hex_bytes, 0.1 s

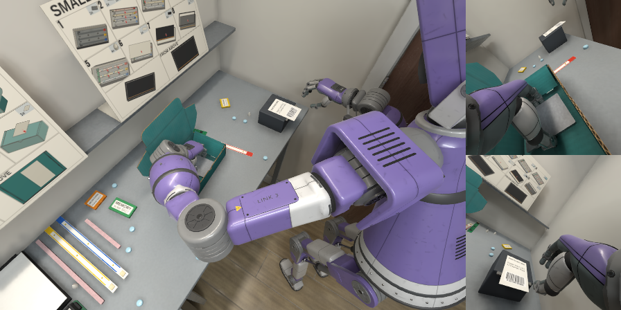R 288 620 664, -35 85 39, -57 -53 63, 35, tips 15 22 124, 21 72 125, 4 72 125, -12 72 122. L -128 752 465, -1 100 2, -42 2 -91, 68, tips 15 -4 124, 21 -88 126, 4 -88 125, -13 -88 121. Base. Camera 1620, 0 83 56, 100 0 0

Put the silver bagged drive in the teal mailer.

800800800800800800A258008008008008008008008008008008008008008008008008008007007F38DA81A80078D80D8007DA80D8007DA800800800800
